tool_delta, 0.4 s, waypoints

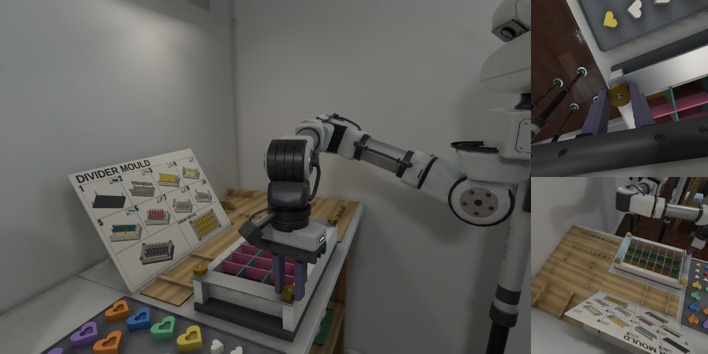R 34 307 439, 0 100 0, -84 0 55, 27. Base. Camera 397, -1 24 97, 100 3 0

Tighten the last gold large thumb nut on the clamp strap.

R500499501500500599494 B500500500
